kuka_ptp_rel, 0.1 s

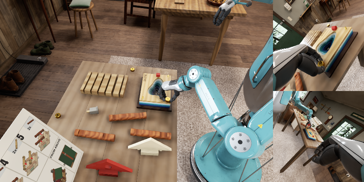R joints -33 64 39 103 123 -70 -73, 340 -413 204, 17 30 -94, 47 81 34, 12, tips 16 33 125, 21 60 126, 4 60 125. L joints 28 36 -46 115 13 -79 51, 454 180 70, -1 2 -100, -100 2 1, 17, tips 16 -31 124, 24 -64 125, 6 -63 124. Torso joints 360. Base. Camera 354 795 748, 27 -64 -72, -92 -40 1

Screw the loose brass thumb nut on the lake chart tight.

R: PTP_REL {A1 -0.03, A2 -0.03, A3 0.05, A4 0.06, A5 -0.03, A6 0.00, A7 0.04}
R: GRIP(11.2)
L: PTP_REL {A1 2.71, A2 3.22, A3 -1.85, A4 -2.36, A5 10.57, A6 7.17, A7 -13.26}
L: GRIP(0.7)
L: SET_index({index_x -0.6, index_y 1.5, index_z -0.6})
